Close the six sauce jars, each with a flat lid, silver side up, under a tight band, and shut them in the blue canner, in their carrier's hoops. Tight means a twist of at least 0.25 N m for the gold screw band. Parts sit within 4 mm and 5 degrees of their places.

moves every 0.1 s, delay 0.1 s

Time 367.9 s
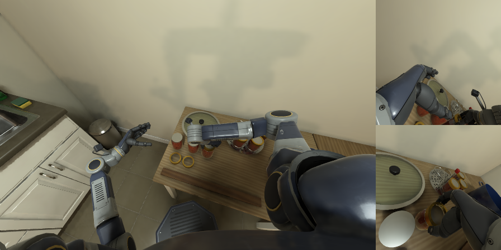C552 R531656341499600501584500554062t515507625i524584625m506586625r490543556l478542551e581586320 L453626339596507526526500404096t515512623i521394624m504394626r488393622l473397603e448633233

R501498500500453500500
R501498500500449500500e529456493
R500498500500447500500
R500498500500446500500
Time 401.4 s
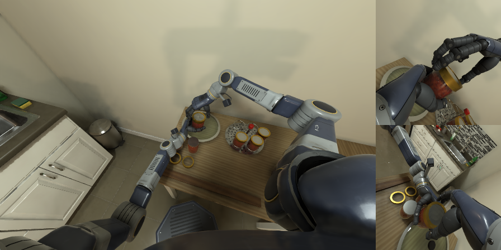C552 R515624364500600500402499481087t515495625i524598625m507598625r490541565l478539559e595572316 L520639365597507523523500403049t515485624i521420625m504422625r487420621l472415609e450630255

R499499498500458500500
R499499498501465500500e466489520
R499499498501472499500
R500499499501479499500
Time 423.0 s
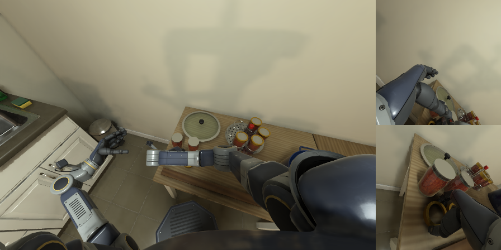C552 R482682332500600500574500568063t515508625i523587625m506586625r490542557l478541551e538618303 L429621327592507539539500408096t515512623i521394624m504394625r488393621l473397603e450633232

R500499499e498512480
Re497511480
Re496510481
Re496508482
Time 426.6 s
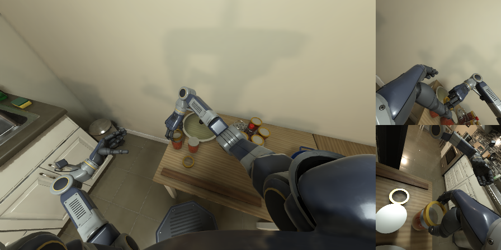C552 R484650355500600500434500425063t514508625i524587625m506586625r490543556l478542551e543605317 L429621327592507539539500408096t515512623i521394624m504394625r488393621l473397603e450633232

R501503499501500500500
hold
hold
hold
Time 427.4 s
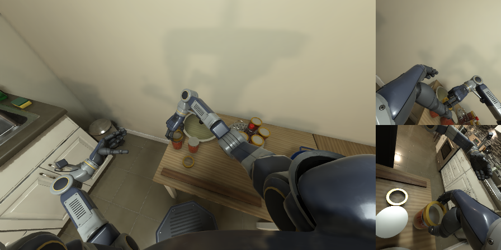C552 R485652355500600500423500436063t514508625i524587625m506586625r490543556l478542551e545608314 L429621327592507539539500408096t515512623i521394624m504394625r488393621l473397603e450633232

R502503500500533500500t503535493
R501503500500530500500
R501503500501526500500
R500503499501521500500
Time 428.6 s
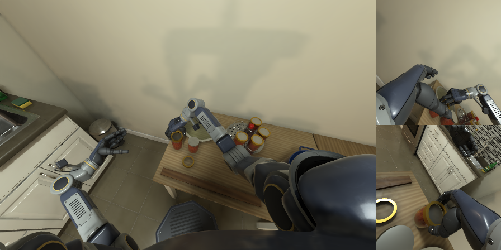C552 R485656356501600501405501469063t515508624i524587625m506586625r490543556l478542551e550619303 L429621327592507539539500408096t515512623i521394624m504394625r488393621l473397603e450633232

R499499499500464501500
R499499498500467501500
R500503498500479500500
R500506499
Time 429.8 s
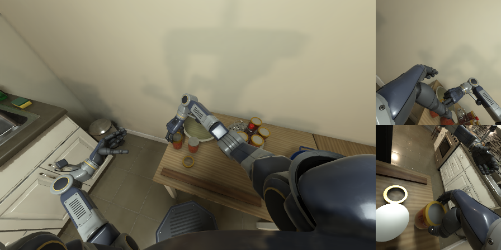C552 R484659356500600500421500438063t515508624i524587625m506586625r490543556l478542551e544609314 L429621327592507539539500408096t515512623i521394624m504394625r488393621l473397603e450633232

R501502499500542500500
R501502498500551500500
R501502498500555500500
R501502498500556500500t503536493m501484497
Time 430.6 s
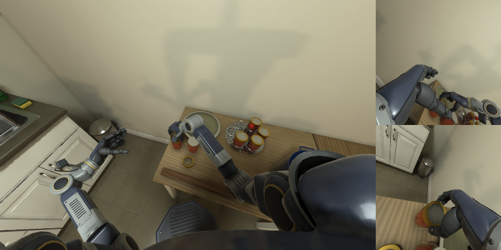C552 R484659355500600500432501573063t514508624i524586625m506586625r490543556l478542551e550630282 L429621327592507539539500408096t515512623i521394624m504394625r488393621l473397603e450633233

R501502498500556499500e472501487
R501502499501556499500
R501502499500556499500
R501502500500556500500
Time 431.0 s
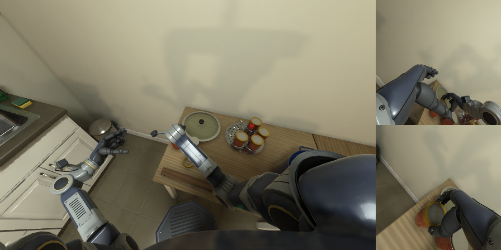C552 R484659355500600500508500600063t514508624i524586625m506585625r490543556l478542551e539630277 L429621327592507539539500408096t515512623i521394624m504394625r488393621l473397603e450633233

R502502500500556500500t505536493
R502502500500556499500
R502502500499556499500
R503502499499556500500
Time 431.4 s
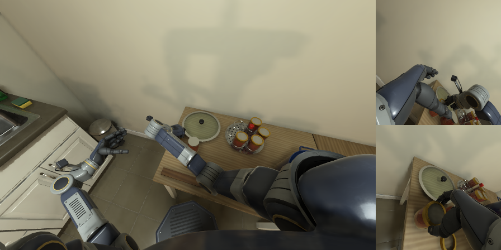C552 R484659355500600500580500561063t516508624i524586625m506585625r490543556l478542551e523623287 L429621327592507539539500408096t515512623i521394624m504394625r488393621l473397603e450633233

R503502499500551500500
R502501498500543500500
R502500498500527500500
R502498498
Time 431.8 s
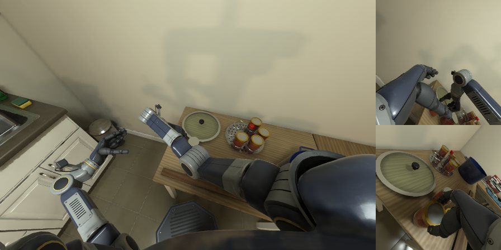C552 R484659355500600500600500496063t517508625i524586625m506585625r490543556l478542551e508608297 L429621327592507539539500408096t515512623i521394624m504394625r488393621l473397603e451633232

R502493498t501536493m500485498
R502489499500501501500
R502489500
R501493500
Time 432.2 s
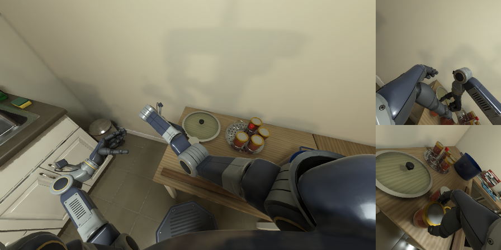C552 R484657355500600500600500491063t516508624i524586625m506585625r490543556l478542551e507606298 L429621327592507539539500408096t515512623i521394624m504394625r488393621l473397603e450633232

R501496500
R501496500
hold
hold
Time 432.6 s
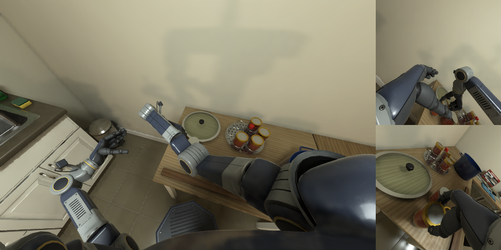C552 R484656355500600500600500491063t516508624i524586625m506585625r490543556l478542551e507606298 L429621327592507539539500408096t515512623i521394624m504394625r488393621l473397603e450633232

hold
R501491499e496498498
R501484499500498500500e489497491
R501481499500489500500e491503484
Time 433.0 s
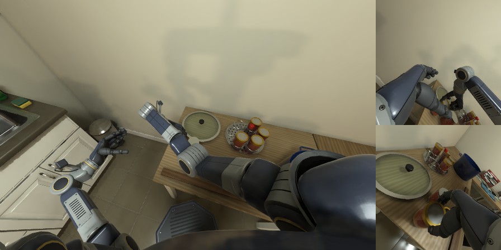C552 R484653355500600500600500492063t516508624i524586625m506585625r490543556l478542551e506606297 L429621327592507539539500408096t515512623i521394624m504394625r488393621l473397603e450633232

R502481498500478500500e501514482
R504483499501464500500e515525480
R504485500501453500500e526531479
R505486499500448499500
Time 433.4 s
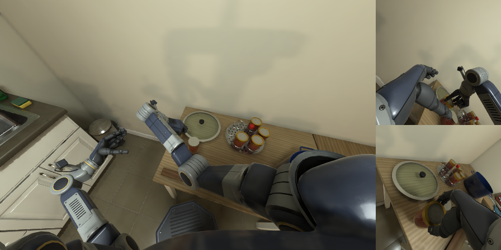C552 R485647355499600500594501533063t516508624i524586625m506585625r490543556l478542551e507612289 L429621327592507539539500408096t515512623i521394624m504394625r488393621l473397603e451633232

R505486500500447499500
R506486501500446500500
R507486501500446501500
R507485501500446501500
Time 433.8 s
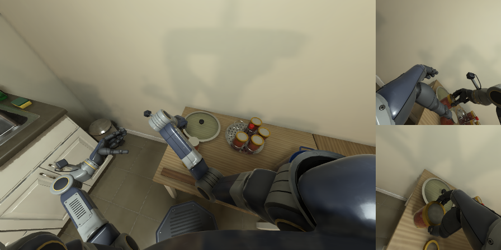C552 R486641356500600499540501592063t516508624i524586625m506585626r490543556l478542551e522624281 L429621327592507539539500408096t515512623i521394624m504394625r488393621l473397603e450633232

R508485501501445500500
R508486501501445500500
R508487502500446501500
R508487503500446501500 L505501502
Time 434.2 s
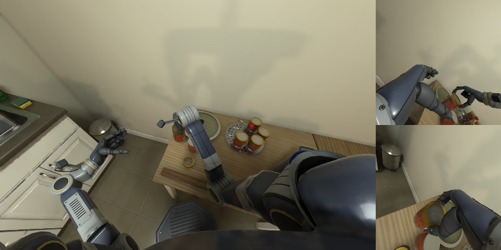C552 R489636356501600499459501591062t516508624i524586625m506585626r490543556l478542551e533629279 L429621327592507539539500408096t515512623i521394624m504394625r488393621l473397603e450633232

R508487502500446501500 L511502505500501500500
R509487502500446501500 L520505510500502500500
R509487502499445501500 L528508515500503500500
R509487502499445501500 L537510520500503500500
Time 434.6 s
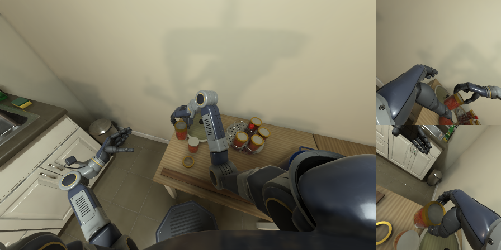C552 R493631358501600501405501532062t516508624i524586625m506585626r490543556l478542551e535625290 L436623330593507537537500407096t515512623i521394624m504394625r488393621l473397603e450633231

R510487502499447501500 L543511523500504500500
R508488501499455500500e507472538 L540511522500504500500
R506489500500463500500e523473535 L533509519500503500500
R506491500500466500500e534469534 L531509517500502500500
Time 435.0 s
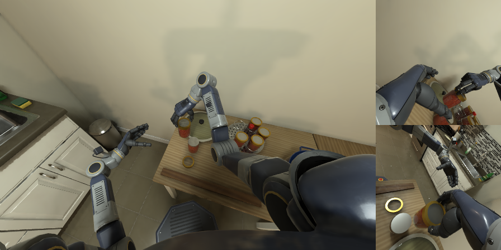C552 R496627358500600501409501459062t516508624i524586625m506585626r490543556l478542551e537613308 L453628340595507531531500405096t515512623i521394624m504394625r488393621l473397603e449633230

R507492500499465500500t501536493e534460535 L537510520500503500500
R508492501499464500500e527452535 L545512525500504500500
R507493502499468500500e517452529 L548512526500504500500
R505493501499473500500e507456522 L548509523500504500500
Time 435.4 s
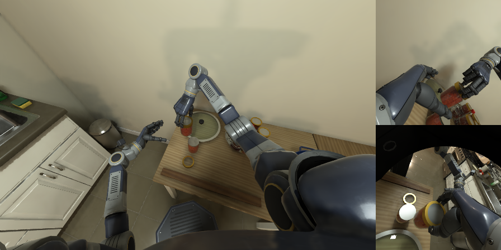C552 R498625359500600501443501418062t515508624i524586625m506585626r490543556l478542551e551597323 L470633350596507526526500403096t515512623i521394624m504394625r488393621l473397603e447633235

R504494500500481500500e502467514 L547507518
R503495499500488500500e499477509 L546505513
R501496498500493500500e497487505 L541503508500500500500
Re497495502 L536501505
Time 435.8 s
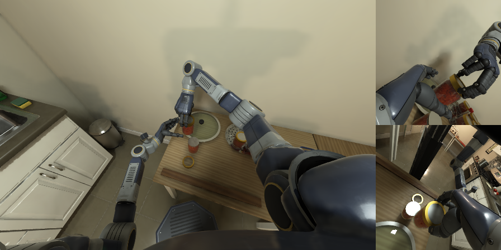C553 R500623360500600500466500406062t514508624i524586625m506585626r490543556l478542551e553583329 L491637357597507522522500403096t515512623i521394624m504394625r488393621l473397603e446633242

L528501505
R500498499 L522502504
L515501502
L509500500
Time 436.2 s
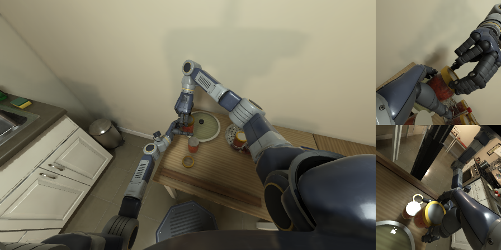C553 R500623360500600500467500405062t514508624i524586625m506585626r490543556l478542551e553582329 L503638360597507522522499403096t515512623i521394624m504394625r488393621l473397603e446632246

Rt504536493i497481498 L505500499
hold
hold
hold
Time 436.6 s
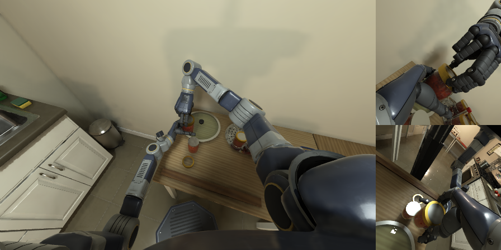C552 R500623360500600500467500405062t515508624i524587625m506585626r490543556l478542551e553582329 L505638360597507523523499403096t515512623i521394624m504394625r488393621l473397603e447632246

hold
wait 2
R499498497
hold
hold
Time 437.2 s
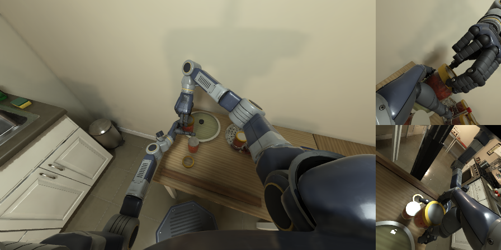C552 R500623359500600500467500405062t515508624i523587625m506585626r490543556l478542551e553582329 L505638360597507523523499403096t515512623i521394624m504394625r488393621l473397603e447632246

R499498498
hold
hold
hold
Lt500498501i500505501m500503500r500503500l500503501
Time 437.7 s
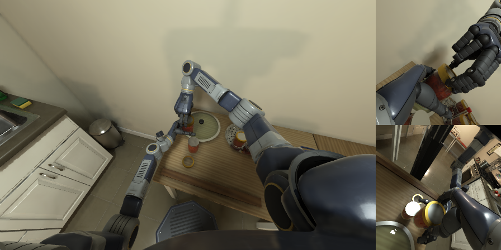C552 R499623359500600500467500405062t515508624i523587625m506585626r490543556l478542551e553582329 L505638360597507523523499403096t515512623i521394624m504394625r488393621l473397603e447632246

Lt500496501i500509501m500505500r500506500l500504502
L500500499t500495501r500506500l500505503
Lt500493501i500505500m500505500r500506500l499505502
Li500505500m500505500r500506500l499505502
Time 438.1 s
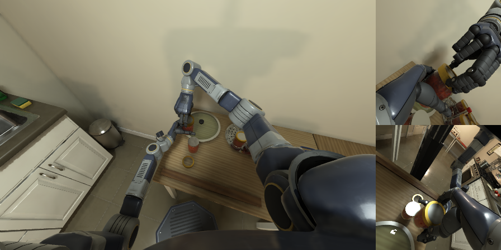C552 R499623359500600500467500405062t515508624i523587625m506585626r490543556l478542551e553582329 L505638360597507523523499403093t515508624i521403625m504398625r488399621l473404606e447632247

Lt500501500i500506500m500505500r500506500l500502501
Li500505500m500505500r500506500l500507502
Li500505500m500505500r500506500l501504501
Lt500501500i500506500m500505500r500506500
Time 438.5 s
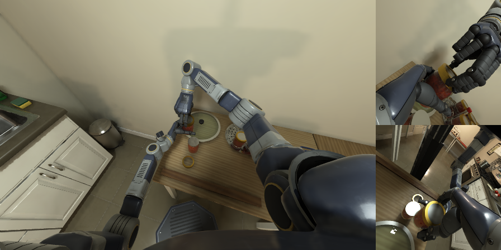C552 R499623359500600500467500405062t516508624i523587625m506585626r490543556l478542551e553582329 L505638360597507523523499403085t515508624i521410625m504405625r488407621l472411609e447632246

Li500506500m500505500r500506500l500499500
Li500505500m500505500r500506500
Li500505500m500505500r500505500
Rt501536493m501484496 Li500505500m500505500r500505500
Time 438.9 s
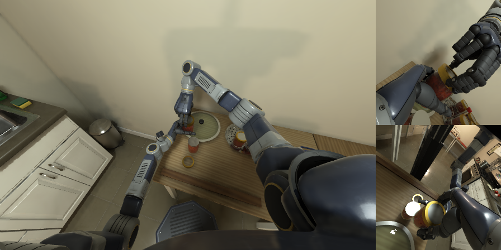C553 R499623359500600500467500405062t516508624i523587625m506585626r490543556l478542551e553582329 L505638360597507523523499403080t515509624i521417625m504411625r488415621l472410609e447632247

Li500505500m500505500r500505500
Li500505500m500505500r500505500
Li500499500m500505500r500499500
Li500499500m500505500
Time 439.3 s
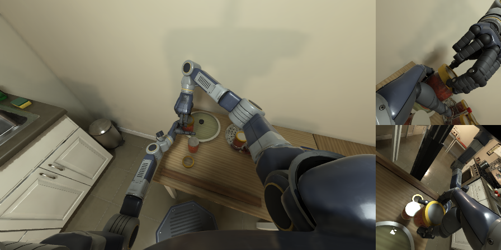C552 R499623359500600500467500405062t515508624i523587625m506585625r490543556l478542551e553582329 L505638360597507523523499403074t515508624i521422625m504417625r488419621l472410609e447632247

Lm500505500
Lm500505500
Lt500498501m500501500
Lt500492502i500504500m500501499r500501500
Lt500487503i500506500m500503499r500502500l500501500
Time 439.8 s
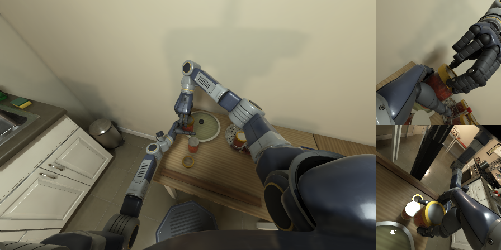C552 R499623359500600500467500406062t515508624i523587625m506585625r490543556l478542551e553582329 L505638360597507523523499403072t515508624i521420625m504422626r488417621l472410609e447632247

Lt500486502i500507499
Li500507499m500504499r500502500
R500497498500501500500 Lt500491501i500508499m500505499l500501500
R500498499500511500500e511498499 Lm500506499r500503500
